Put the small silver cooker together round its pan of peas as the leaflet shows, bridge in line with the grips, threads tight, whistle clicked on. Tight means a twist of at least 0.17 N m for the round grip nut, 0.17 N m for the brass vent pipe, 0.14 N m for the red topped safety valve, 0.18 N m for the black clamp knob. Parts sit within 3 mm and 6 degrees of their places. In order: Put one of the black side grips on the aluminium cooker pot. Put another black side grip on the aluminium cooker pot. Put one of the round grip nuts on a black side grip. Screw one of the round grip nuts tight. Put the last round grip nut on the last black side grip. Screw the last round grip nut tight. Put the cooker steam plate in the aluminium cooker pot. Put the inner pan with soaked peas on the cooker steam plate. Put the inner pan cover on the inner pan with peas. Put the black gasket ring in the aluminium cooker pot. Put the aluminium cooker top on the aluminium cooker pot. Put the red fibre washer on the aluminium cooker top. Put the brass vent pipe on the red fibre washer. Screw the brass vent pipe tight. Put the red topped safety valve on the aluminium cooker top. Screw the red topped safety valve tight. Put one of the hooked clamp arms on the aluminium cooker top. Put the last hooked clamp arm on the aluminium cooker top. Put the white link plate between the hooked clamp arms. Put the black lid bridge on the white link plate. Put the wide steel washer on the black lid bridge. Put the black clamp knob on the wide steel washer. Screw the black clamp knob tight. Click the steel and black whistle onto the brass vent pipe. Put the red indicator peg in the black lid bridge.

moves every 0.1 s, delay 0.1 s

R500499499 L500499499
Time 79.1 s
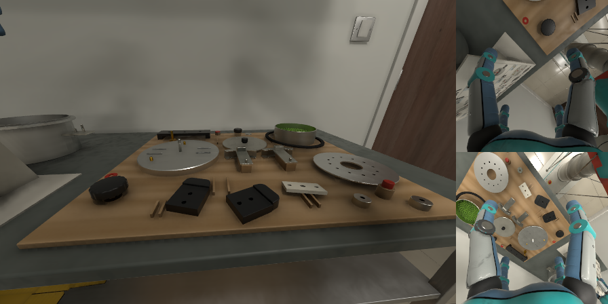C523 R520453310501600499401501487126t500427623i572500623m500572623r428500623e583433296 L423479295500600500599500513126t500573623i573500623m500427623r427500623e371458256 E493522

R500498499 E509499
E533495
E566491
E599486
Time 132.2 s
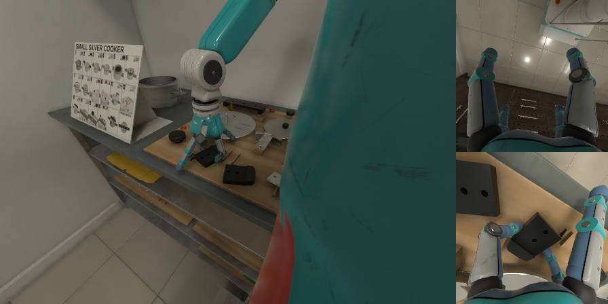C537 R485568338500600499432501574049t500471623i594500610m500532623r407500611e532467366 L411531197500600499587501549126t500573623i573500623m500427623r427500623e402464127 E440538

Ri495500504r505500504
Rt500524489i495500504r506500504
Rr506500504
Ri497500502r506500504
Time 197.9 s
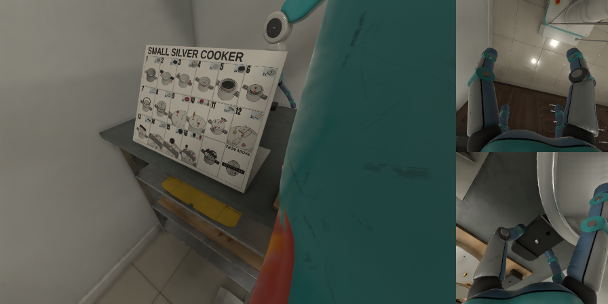C538 R534550386499600500550501586049t500478627i598500606m500540625r406500609e577449351 L413530192500600499587501550126t500573623i573500623m500427623r427500623e405463121 E440538

R500502500
R501502500
R501502500
R500502499
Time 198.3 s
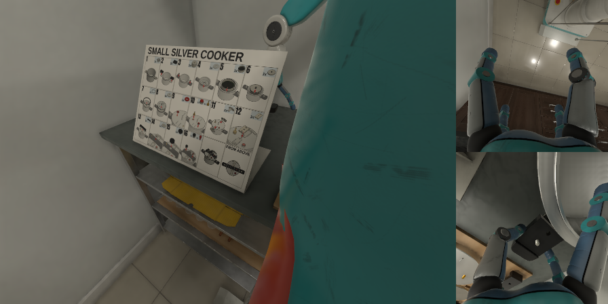C538 R534552386499600500550501586049t500478627i598500606m500539625r406500609e576450352 L413530192500600499587501550126t500573623i573500623m500427623r427500623e405463121 E440538

R500502499
R500499500
hold
hold
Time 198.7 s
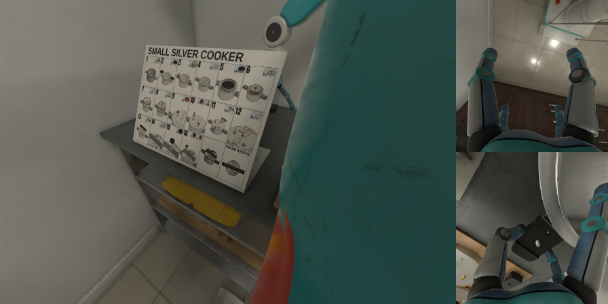C538 R534552386499600500550501586049t500478626i598500606m500540625r406500609e576450352 L413530192500600499587501550126t500573623i573500623m500427623r427500623e405463121 E440538

hold
hold
hold
Rt500511496m500485497r496500497
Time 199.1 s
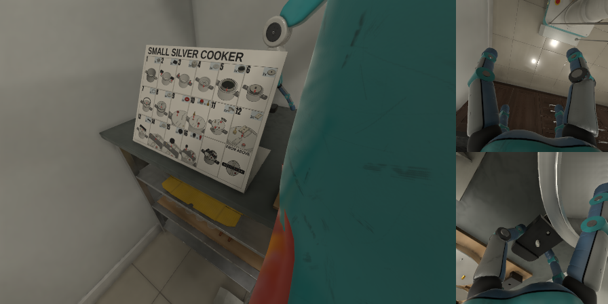C538 R534552386499600500550501586049t500478626i598500606m500540624r406500609e576450352 L413530192500600499587501550126t500573623i573500623m500427623r427500623e405463121 E440538

Rt500488499m500511500
Rt500492497m500514500
Rt500492497m500515500
Rt500489498m500508499
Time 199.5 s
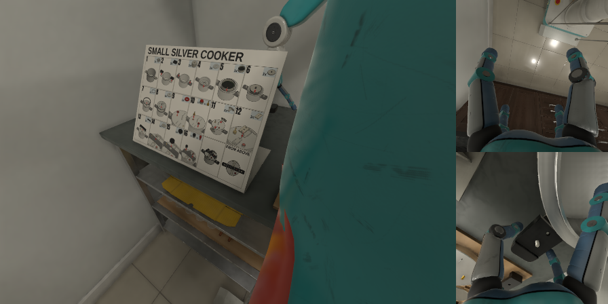C538 R534553386499600500550501586065t500471625i598500606m500549625r402500606e576450352 L413530192500600499587501550126t500573623i573500623m500427623r427500623e405463121 E440538

R501498499t500487499m500499499
Rt500491500m500496499
Rt500497500m500495499
hold
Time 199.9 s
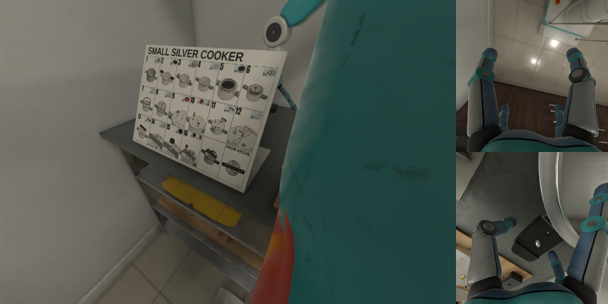C538 R534553386499600500550501586078t500459623i598500606m500551624r402500606e576450352 L413530192500600499587501550126t500573623i573500623m500427623r427500623e405463121 E440538

hold
hold
hold
R500489500
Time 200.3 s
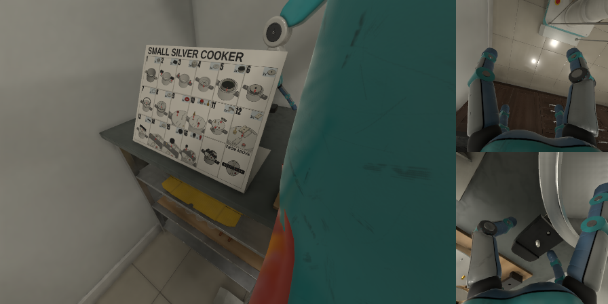C538 R534553386499600500550501586076t500460623i598500606m500548623r402500606e576450352 L413530192500600499587501550126t500573623i573500623m500427623r427500623e405463121 E440538

R500478500
R500466500500498500500
R499460500500495500500
R497465500500490500500
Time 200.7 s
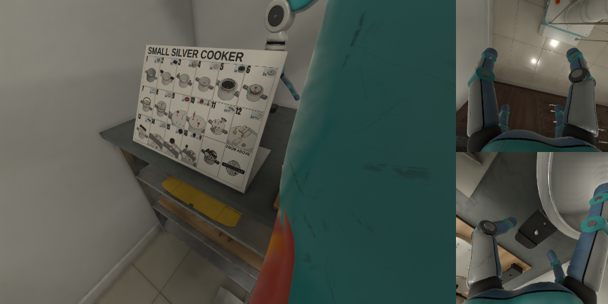C538 R534542386499600500548501587075t500460623i598500606m500548623r402500606e579447349 L413530192500600499587501550126t500573623i573500623m500427623r427500623e405463121 E440538

R496474500500485499500
R496481500500483499500
R496486499500483500500
R496489499500483500500
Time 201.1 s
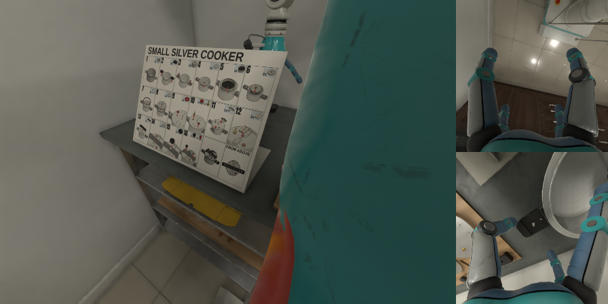C538 R532531386499600500525500597075t500460623i598500606m500548623r402500606e583445346 L413530192500600499587501550126t500573623i573500623m500427623r427500623e405463121 E440538

R496491499500483500500
R496493501500483500500
R496494502499482500500
R495495501499482500500
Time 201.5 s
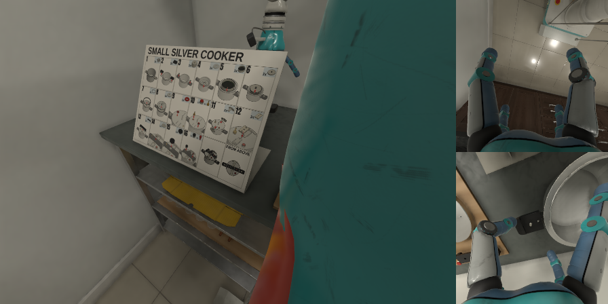C538 R530529386500600500502501600075t500460623i598500606m500548623r402500606e583445346 L413530192500600499587501550126t500573623i573500623m500427623r427500623e405463121 E440538

R495496500500483500500
R495496501500483500500
R495496501500483500500
R495497501500483500500
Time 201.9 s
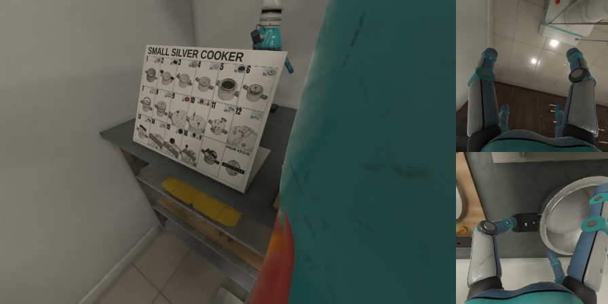C538 R528528387500600499476501597075t500460623i598500606m500548623r402500606e581445347 L413530192500600499587501550126t500573623i573500623m500427623r427500623e405463121 E440538

R495497500500483500500
R496497500500483500500
R496497500500483500500
R496498500500483500500
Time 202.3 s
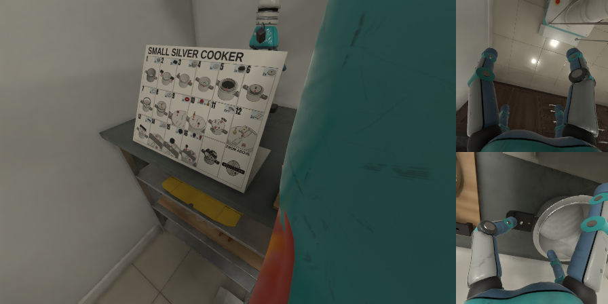C538 R525527387500600499451501587075t500460623i598500606m500548623r402500606e580445348 L413530192500600499587501550126t500573623i573500623m500427623r427500623e405463121 E440538

R495498501500483500500
R495497501500483500500
R495497500500483500500
R495498500500483500500
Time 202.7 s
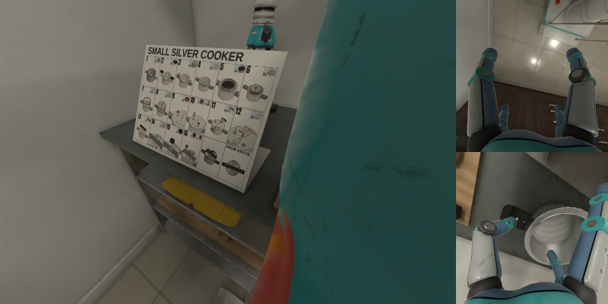C538 R523527387500600499430501572075t500460623i598500606m500548623r402500606e579446349 L413530192500600499587501550126t500573623i573500623m500427623r427500623e405463121 E440538

R495498500500483500500
R496497500500486500500
R498497500500490500500
R499497500
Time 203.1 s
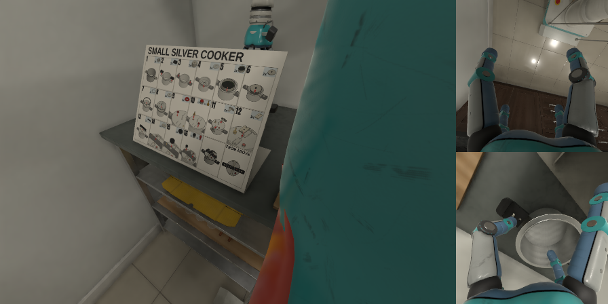C538 R521526387501600499416501554075t500460623i598500606m500548623r402500606e577446350 L413530192500600499587501550126t500573623i573500623m500427623r427500623e406463121 E440538

hold
hold
hold
hold
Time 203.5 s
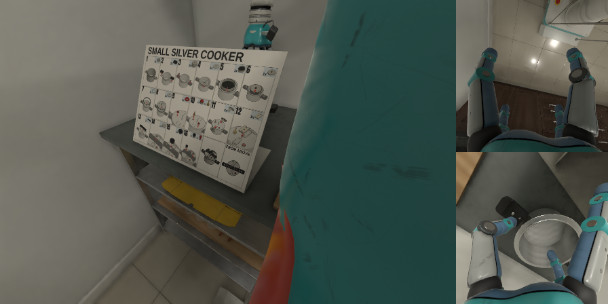C538 R521526387501600499415501552075t500460623i598500606m500548623r402500606e577446350 L413530192500600499587501550126t500573623i573500623m500427623r427500623e405463121 E440538

hold
R502498500
hold
hold
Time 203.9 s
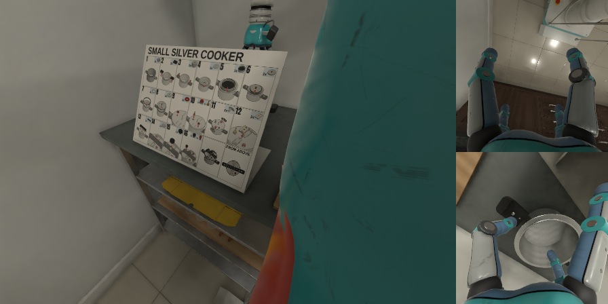C538 R521526387501600499415501552075t500460623i598500606m500548623r402500606e577446350 L413530192500600499587501550126t500573623i573500623m500427623r427500623e405463121 E440538

hold
B499500500
B494500500
B488500500
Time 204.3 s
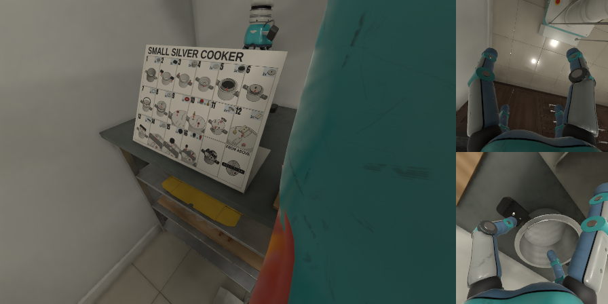C538 R521526387501600499415502552075t500460623i598500606m500548623r402500606e578446349 L414530191500600499586501550126t500573623i573500623m500427623r427500623e407463120 E440538

B482500499
B475500499
R501499499 B469500498
B463501498
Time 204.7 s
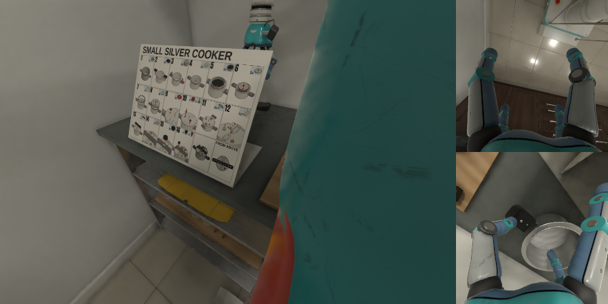C538 R523526384501600499415502552075t500460623i598500606m500548623r402500606e578446347 L417530187500600499586501551126t500573623i573500623m500427623r427500623e408463117 E440538

B457501498
B452501498
B447501498
B443501499
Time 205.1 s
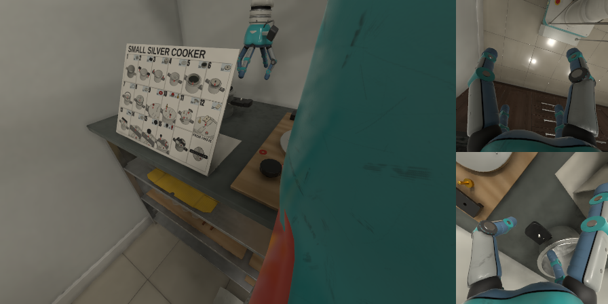C538 R524527386501600499415502552075t500460623i598500606m500548623r402500606e578447350 L417531189500600499586501551126t500573623i573500623m500427623r427500623e407464120 E440538

B439501500
B435501500
B433501501
B431500501
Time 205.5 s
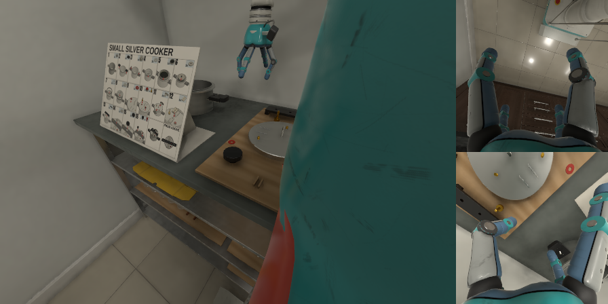C537 R527522387501600499414501552075t500460623i598500606m500548623r402500606e581442351 L421526190500600499586501551126t500573623i573500623m500427623r427500623e411459121 E440538

B429500502
B427500502
B427500502
B427500503
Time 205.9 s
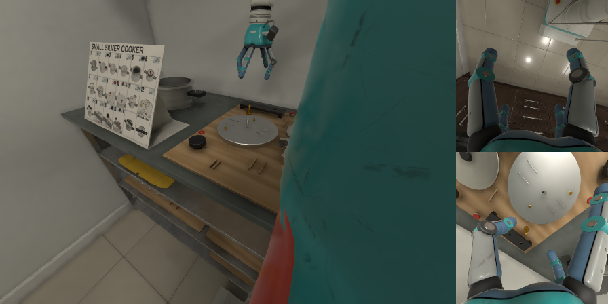C538 R525522385501600499415502552075t500460623i598500606m500548623r402500606e578442350 L419526189500600499586501551126t500573623i573500623m500427623r427500623e408459120 E440538

L500499500 B428500503
B429500503
B431500503
B433500503
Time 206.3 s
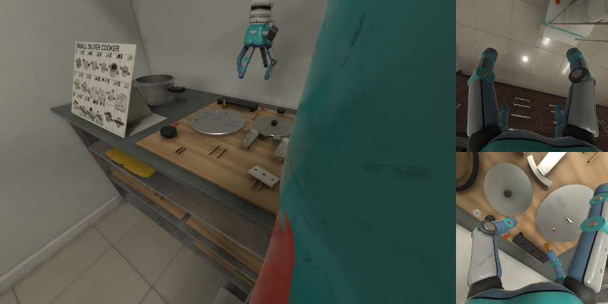C537 R525525384501600499415502552075t500460623i598500606m500548623r402500606e578445349 L419530188500600499586501551126t500573623i573500623m500427623r427500623e408462119 E440538

B437500503
B440500502
B444500502
B449500501
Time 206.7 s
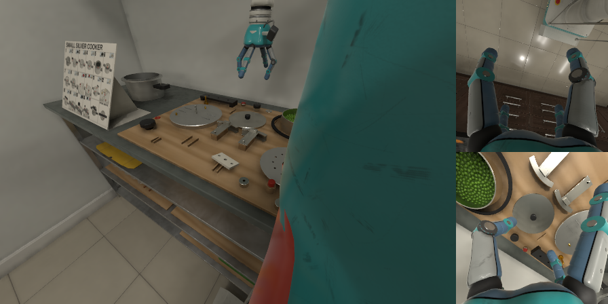C538 R525523390501600499415501553075t500460623i598500606m500548623r402500606e578443353 L417528194499600499587501550126t500573623i573500623m500427623r427500623e406461125 E440538

B453500501
B459500501
B465500501
B471500501
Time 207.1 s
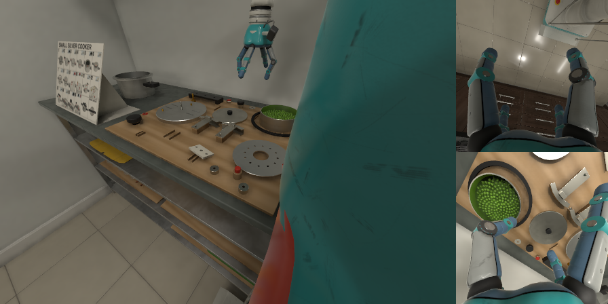C539 R523529389501600499415501552075t500460623i598500606m500548623r402500606e577449353 L417533192499600499586501551126t500573623i573500623m500427623r427500623e407466123 E440538

B477500501
B483500501
B490500501
hold
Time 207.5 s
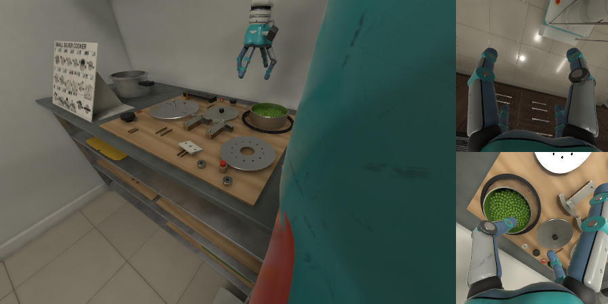C538 R521527387501600499414501551075t500460623i598500606m500548623r402500606e577447351 L416531190499600499586501551126t500573623i573500623m500427623r427500623e409464119 E440538

hold
hold
hold
hold
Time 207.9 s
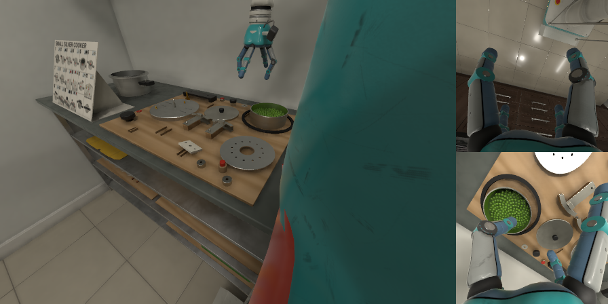C538 R521527387501600499414502551075t500460623i598500606m500548623r402500606e578447350 L416531190500600499586501551126t500573623i573500623m500427623r427500623e409464119 E440538

hold
hold
hold
hold
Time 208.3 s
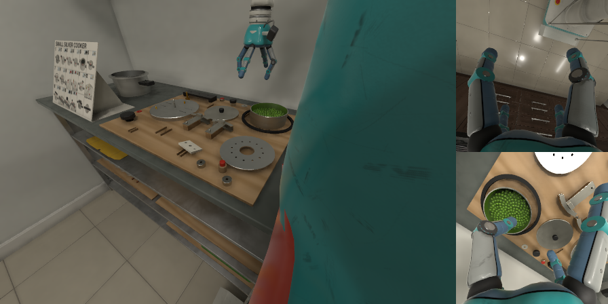C538 R521527387501600499414502551075t500460623i598500606m500548623r402500606e577447350 L416531190500600499586501551126t500573623i573500623m500427623r427500623e409464119 E440538

Rt500491500i498500502m500501500r502500502
Rt500483500m500509500
Rt500476500m500517500
Rt500477500m500523500
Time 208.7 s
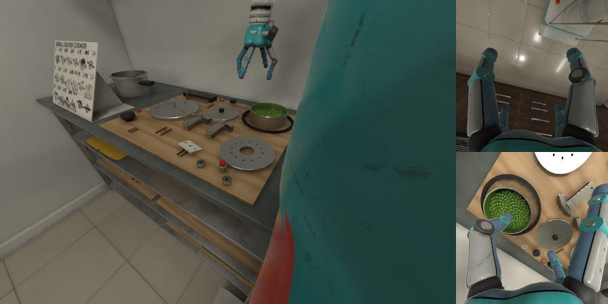C538 R521527387501600499414501551091t500448624i597500608m500552623r403500608e577447350 L416531190500600499586501551126t500573623i573500623m500427623r427500623e409464119 E440538

hold
Rt500491499
hold
hold
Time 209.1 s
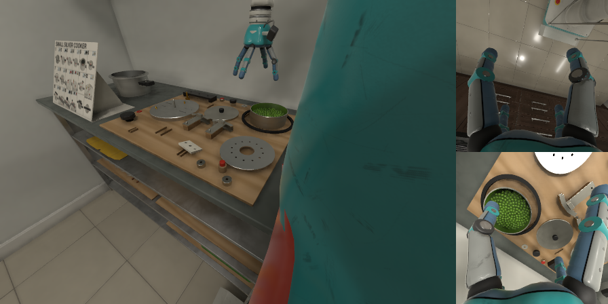C538 R521527387501600499414501551126t500429623i596500608m500573623r404500608e577447350 L416531190500600499586501551126t500573623i573500623m500427623r427500623e409464119 E440538

hold
R496500491t500506500m500495500
R491501482500499500500t500513500m500488500
R485502472500498500500t500512500
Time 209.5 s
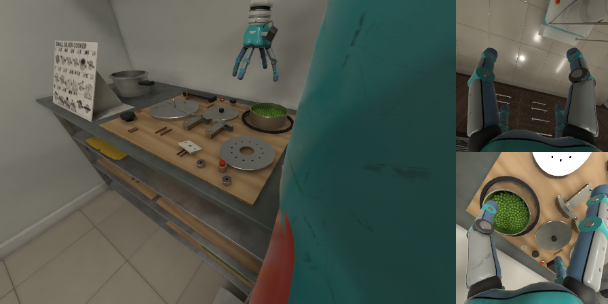C538 R519527385501600499414502551126t500431623i596500608m500570624r404500608e577447350 L416531190500600499586501551126t500573623i573500623m500427623r427500623e409464119 E440538

R481503464500498500500t500510500m500490500
R479504460500498501500t500506500m500490500
R480504460500498501500t500505500m500489500
R480504461500497500500t500505500m500490500
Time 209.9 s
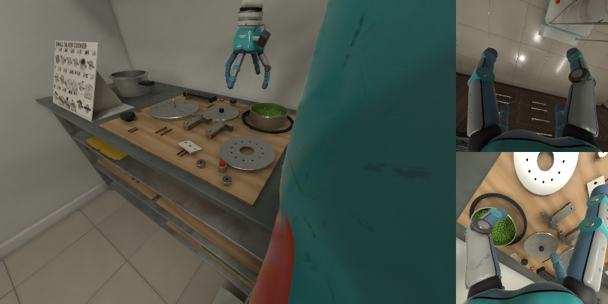C538 R511529369500600499412501548100t500443623i596500608m500556624r404500608e576447351 L416531190500600499586501551126t500573623i573500623m500427623r427500623e409464119 E440538

R480503461500497500500t500505500m500489500
R480504461500497500500t500507500m500489500
R481506460500497500500t500507500m500489500
R482508461499496501500t500508500m500488500
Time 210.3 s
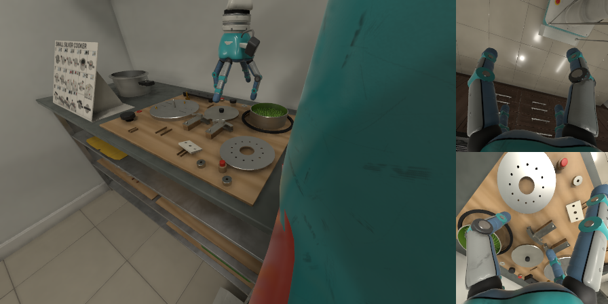C538 R502532352501600500410501544081t500450623i596500608m500544624r404500608e570449354 L416531190500600499586501551126t500573623i573500623m500427623r427500623e409464119 E440538

R482510462499495501500t500507500m500489500
R482513462500494500500t500507500m500494500e468511511
R483516462500494500500t500511500m500496500
R483517463500493500500t500503499m500494498
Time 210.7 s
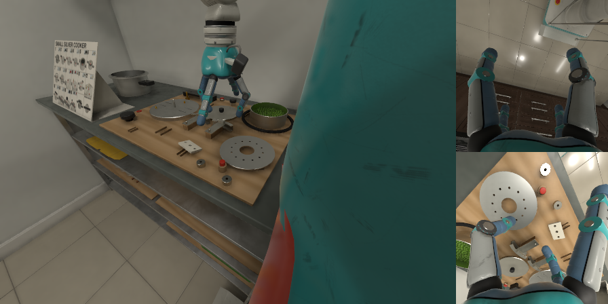C538 R494537335500600499407501537061t500459623i596500608m500534624r404500608e558453359 L416531190500600499586501551126t500573623i573500623m500427623r427500623e409464119 E440538

R485518465500494500500t500511497i497500502m500482494r502500502
R488515472500495500500t500503500i499500500m500498500r500500501
R491510480500496500500t500510498i498500502m500491497r502500502
R496505489t500500501i502500498m500509502r499500500
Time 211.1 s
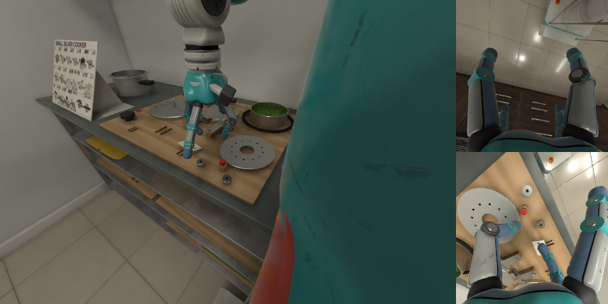C538 R488544322501600499404501529043t500468622i594500610m500524621r404500609e543461362 L416530190500600499586501551126t500573623i573500623m500427623r427500623e409463119 E440538

hold
Rm500508502
Rt500499501i503500498
R500499500t500503501i503500498m500498501
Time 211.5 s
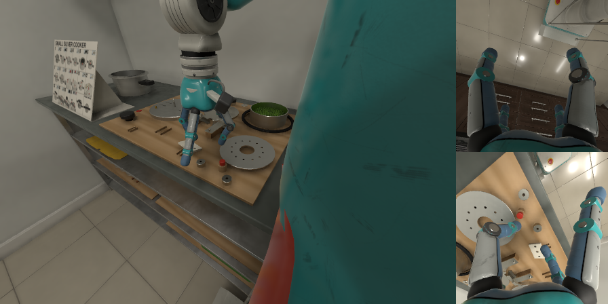C538 R488545320501600500404501528049t500468623i593500611m500531623r404500609e539463362 L416530190500600499586501551126t500573623i573500623m500427623r427500623e409463119 E440538

R498502501t500503499m500495499
R496506502t500512496i499500501m500483494r504500503
R493511504t500504499i500500499m500496499r500500501
R491515505t500509497i499500501m500489496r503500503
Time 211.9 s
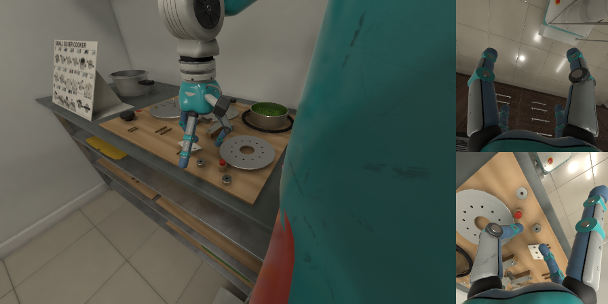C538 R486549321501600500404501528031t500477621i595500610m500520620r406500610e537465362 L416530190500600499586501551126t500573623i573500623m500427623r427500623e409463119 E440538

R491516505499499501500t500496502i502500498m500507503r498500499
R492516505i503500497
R494518503500500500500i503500497
R495519501
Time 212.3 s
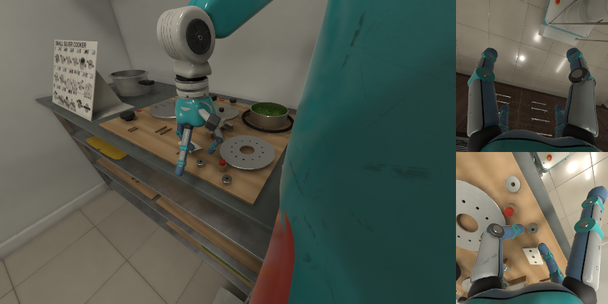C538 R482556323500600499404501528038t500474622i594500610m500525622r404500609e535469362 L416530190500600499586501551126t500573623i573500623m500427623r427500623e409463119 E440538

R497515501i502500498
R499509501e496504499
R500504500
hold
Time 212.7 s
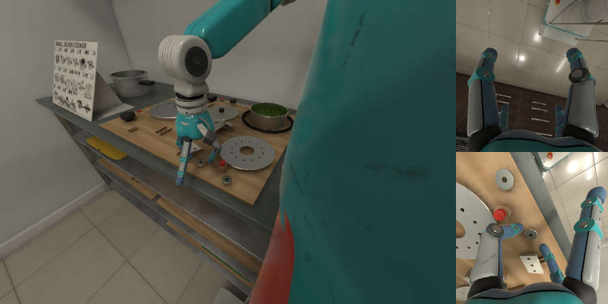C538 R481562323500600499404501528041t500473623i594500611m500527623r404500609e532473361 L416531190499600499586501551126t500573623i573500623m500427623r427500623e409464119 E440538

hold
Ri502500498
hold
R501500500
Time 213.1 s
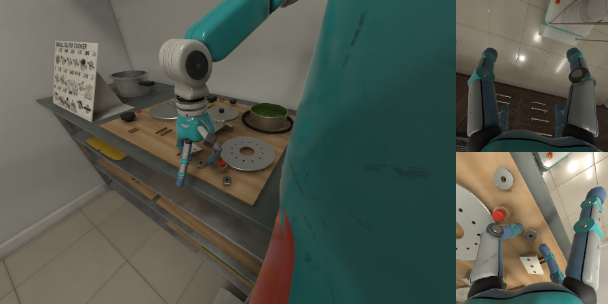C538 R481563323500600499404501528041t500473623i593500611m500527623r404500609e532474361 L416531190500600499586501551126t500573623i573500623m500427623r427500623e409464119 E440538

R501503500
R501504500i502500498
R501504501
R501504501
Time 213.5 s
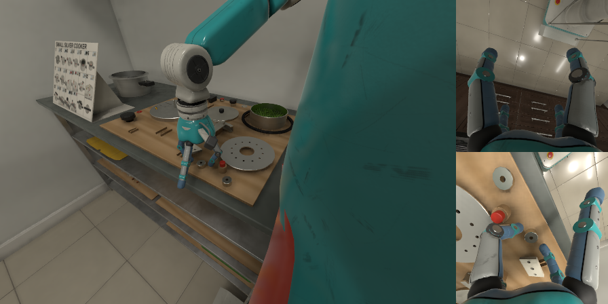C538 R481565323501600499404501528041t500473623i592500612m500527623r404500609e532475361 L416531190500600499586501551126t500573623i573500623m500427623r427500623e409464119 E440538

R501503501i502500498
R501502501
R501501500i502500498
R500501499i502500498
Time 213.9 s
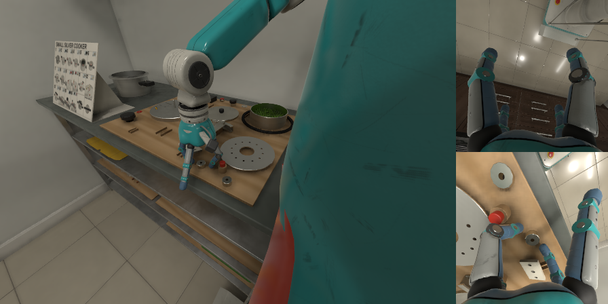C538 R482567324500600499404501528041t500473623i591500613m500527623r404500609e532476361 L416531190500600499586501551126t500573623i573500623m500427623r427500623e409464119 E440538

R500501500
Ri503500497
R501500500
R501501499
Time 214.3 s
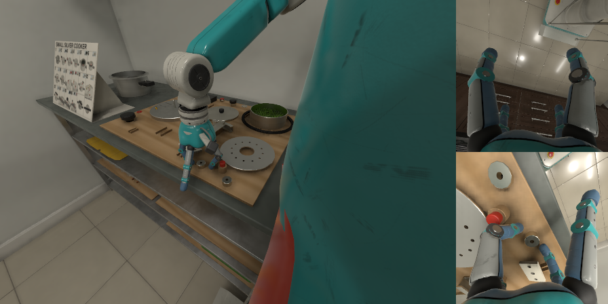C538 R481568324500600499404501528041t500473623i590500614m500527623r404500609e532477361 L416531190500600499586501551126t500573623i573500623m500427623r427500623e409464119 E440538

R501499500
Rm500501501
hold
hold
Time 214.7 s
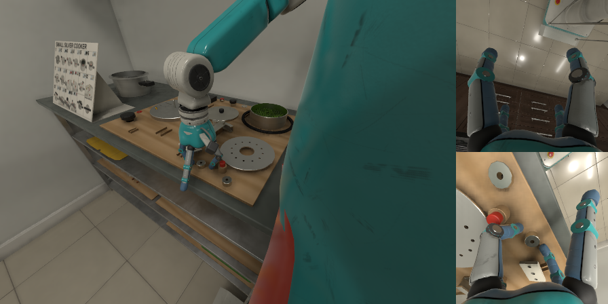C538 R481568324500600499404501528041t500473623i590500614m500527623r404500609e532477361 L416531190500600499586501551126t500573623i573500623m500427623r427500623e409464119 E440538

hold
hold
R500498500
Rm500502501
